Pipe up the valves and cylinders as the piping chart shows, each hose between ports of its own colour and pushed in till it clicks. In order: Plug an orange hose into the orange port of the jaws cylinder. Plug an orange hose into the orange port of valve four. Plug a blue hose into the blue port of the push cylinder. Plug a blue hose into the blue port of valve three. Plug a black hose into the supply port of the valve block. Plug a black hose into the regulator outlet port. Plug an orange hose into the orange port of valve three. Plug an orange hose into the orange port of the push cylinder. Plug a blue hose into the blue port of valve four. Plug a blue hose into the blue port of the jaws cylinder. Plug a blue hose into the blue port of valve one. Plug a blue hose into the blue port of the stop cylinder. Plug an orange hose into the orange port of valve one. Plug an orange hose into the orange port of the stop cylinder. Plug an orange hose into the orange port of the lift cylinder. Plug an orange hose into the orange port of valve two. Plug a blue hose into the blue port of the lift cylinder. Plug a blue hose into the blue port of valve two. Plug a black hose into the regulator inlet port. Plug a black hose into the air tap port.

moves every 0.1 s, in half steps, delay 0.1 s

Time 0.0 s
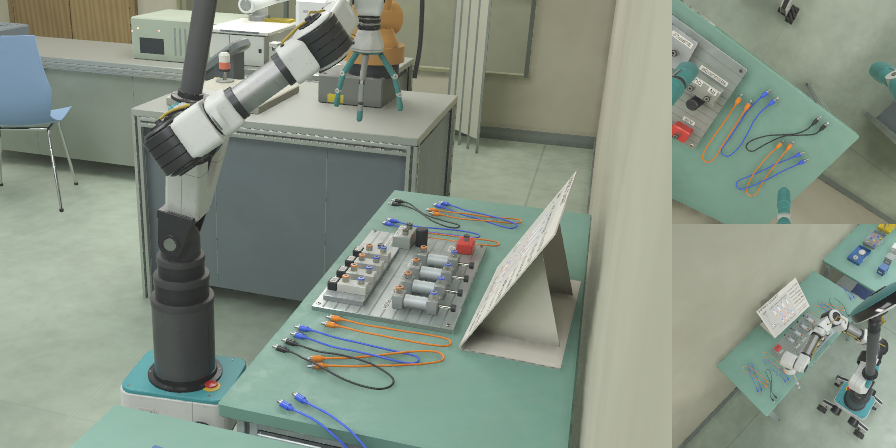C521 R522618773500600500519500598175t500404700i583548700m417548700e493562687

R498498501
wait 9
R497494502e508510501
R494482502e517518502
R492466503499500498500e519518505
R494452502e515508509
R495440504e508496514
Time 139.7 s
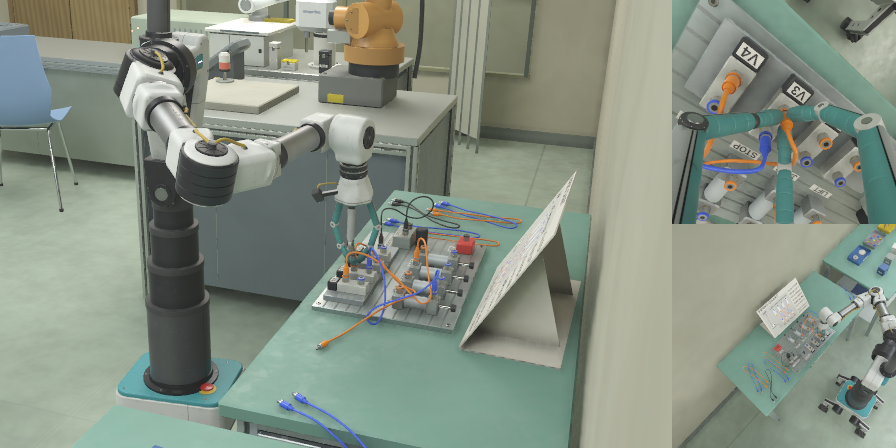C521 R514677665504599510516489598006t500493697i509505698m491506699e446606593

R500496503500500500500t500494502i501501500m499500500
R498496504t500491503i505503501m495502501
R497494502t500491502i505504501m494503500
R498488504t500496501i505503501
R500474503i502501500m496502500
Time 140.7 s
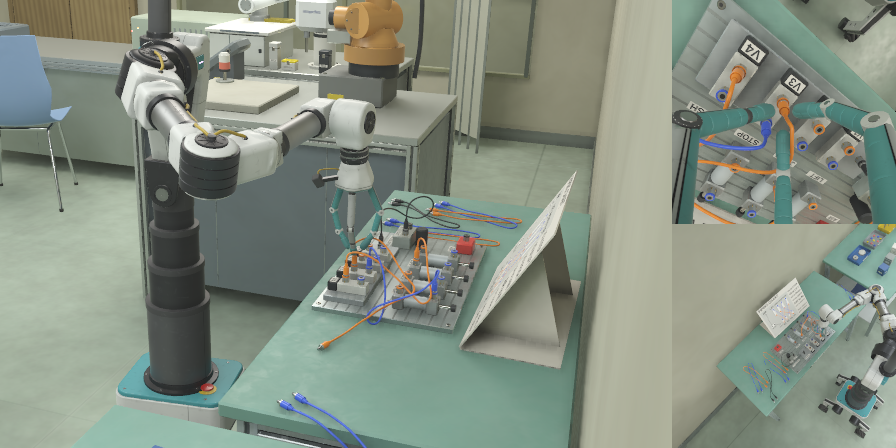C521 R514666665504599511516489598022t500483700i514508700m484508699e446600592

R479426425491510507500m501500501
R473454401486518511500m502499500
R471478385483522514500
R470492381483524514500
R470496378480522513500
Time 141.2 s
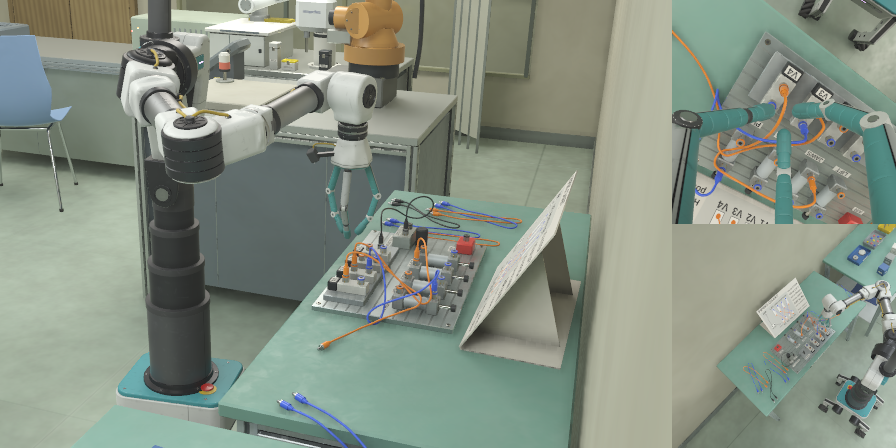C521 R509654645498600502527499596021t500483700i514508700m485508700e437593587

R470498378479522512500e452482482
R470500378479522512500
R469502379477524510500
R470518384479522509500
R473538394479522509500
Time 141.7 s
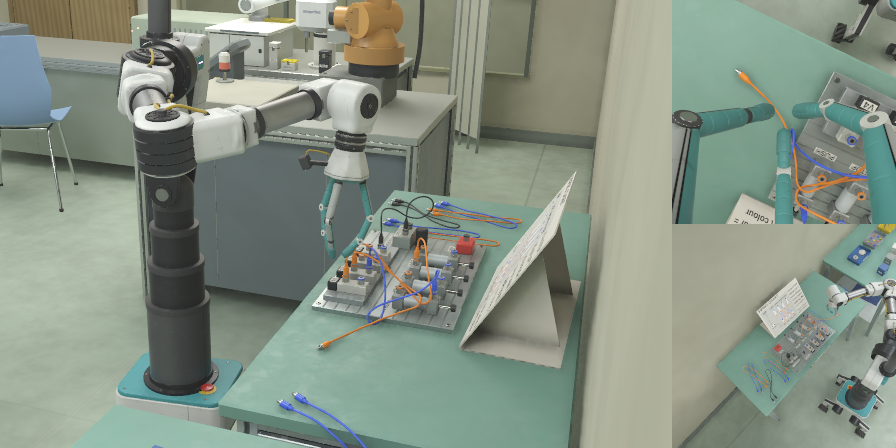C521 R502654616489599488543516589021t500483700i514508700m486508700e427590583

R480572419476522509500
R485600446476522509500
R493618475479518506500
R497620492484514502500e521540511
R498602501490508500500
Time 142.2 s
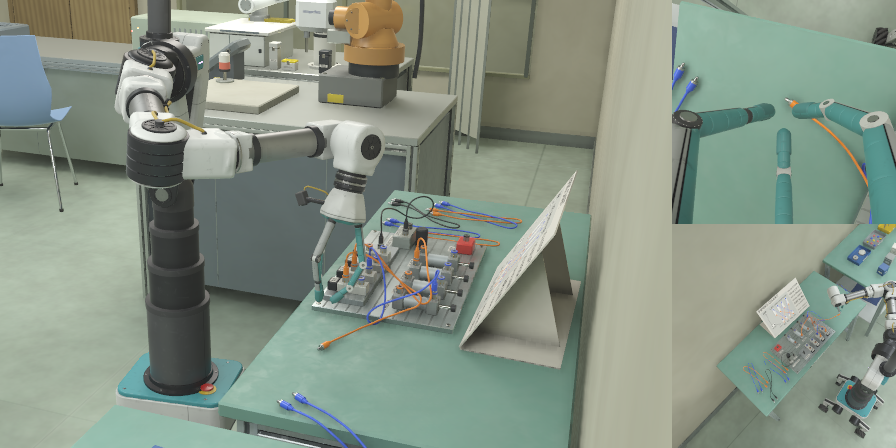C521 R498674600479595476555532577021t500483700i514508700m486508700e428598585

R498576504
R498542504
hold
hold
hold
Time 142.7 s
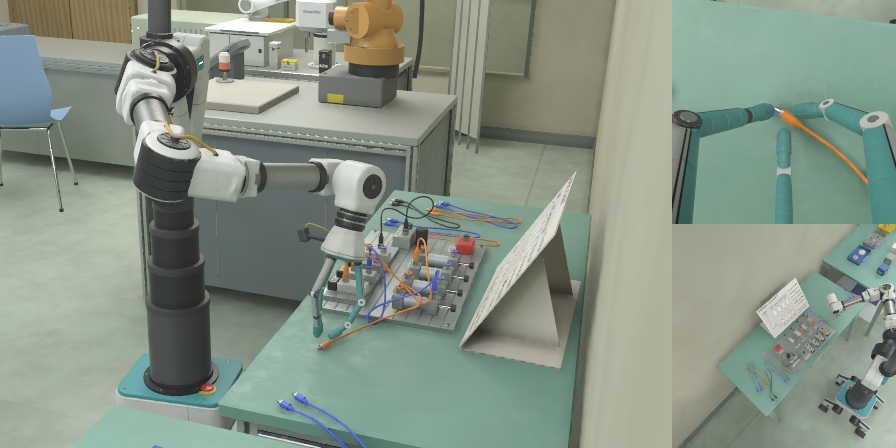C521 R498687600479594473557534574021t500483700i514508700m486508700e430601586

R504506505500494500500t500502499i499500499m502499499
R508514507500488500500t500506498i494497498m507496497
R508518507500488500500t500502500i498499500m502499500
R504518505t500502499i496498499m504498499
R498514501t500499501i502501501m498501501
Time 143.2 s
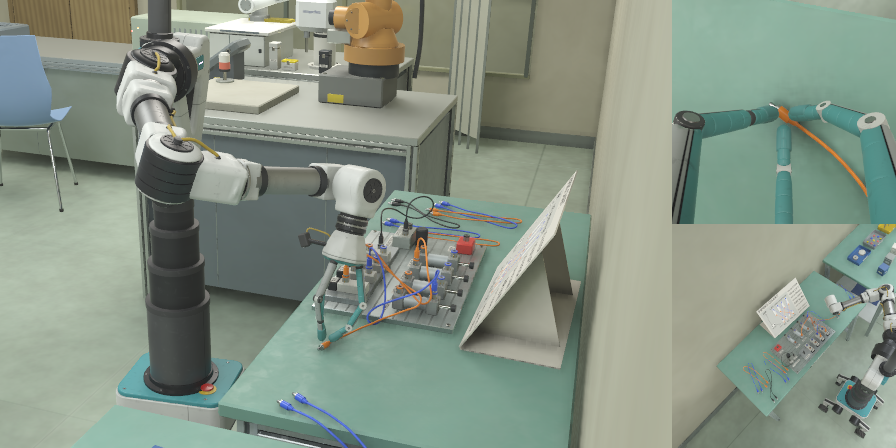C521 R499690600480594472553534578012t500487699i511506699m490506699e431602586

R496510498
R495506497t500499501
R495506497
R495504497
R495504497t500499500
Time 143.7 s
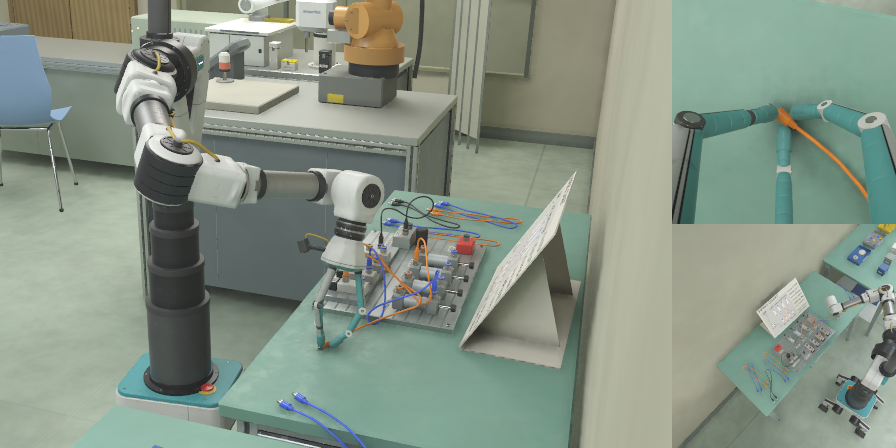C521 R499692600481594472553534578014t500487699i512507699m488507699e430603586

R493504495
R492504496t500501500i498499500m502499500
R492504496t500499500i496498500m504498500
R492504496
Ri499500500m501500500
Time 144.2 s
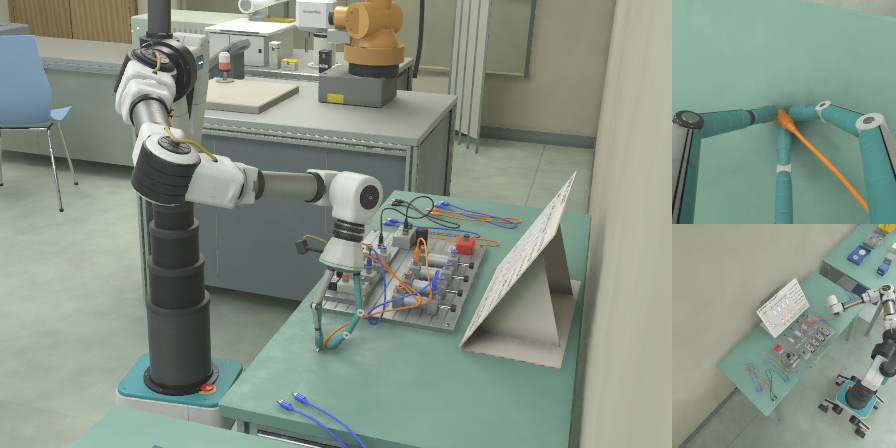C521 R498692599481594472553534578012t500486698i510506700m489506700e429603586

R495502497t500503500i495497498m505497498
R496496498
R497486500
R497466502
R497452502
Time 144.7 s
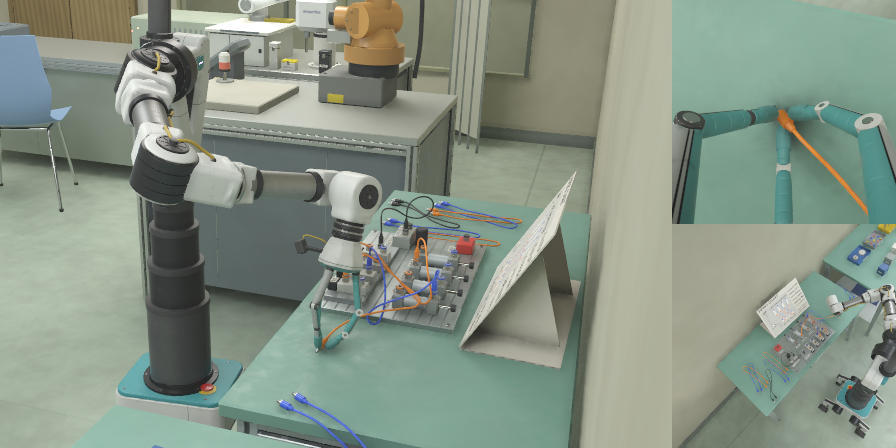C521 R498690598480594472553534578011t500487699i510506699m490505699e428602585

R498458501
hold
R500492503
hold
hold
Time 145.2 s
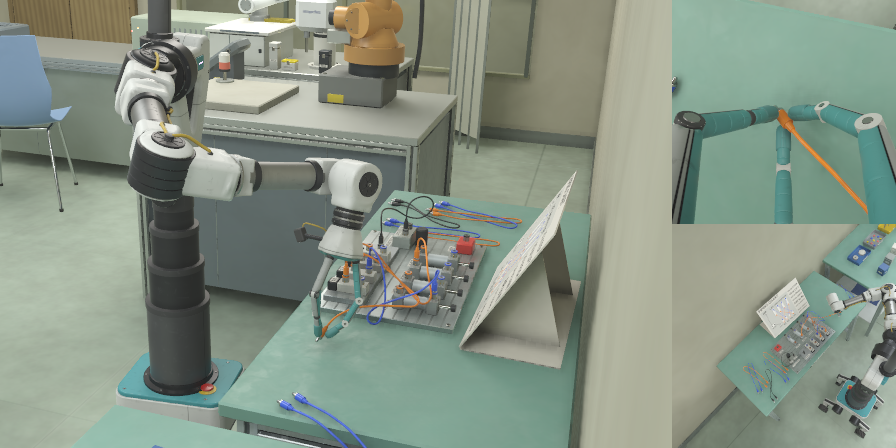C521 R498685598480594472553534578011t500487699i510506699m490505699e428600585

R505472509t500503499i495497498m505497498
R511446514499502498500i494497498m506497498
R515430519497512492500t500504499
R513430520496522488500
R512436519495532484500e500478497
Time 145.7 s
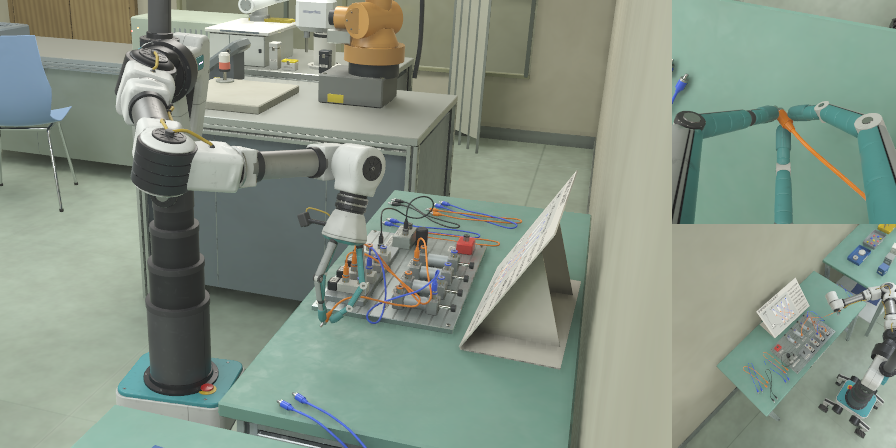C521 R500675600482594472559533574011t500488699i510505699m490505699e429598585

R511440517495536481500
R511444517495540481500
R512446519497540480500
R516448520497540480500
R519450524497540480500
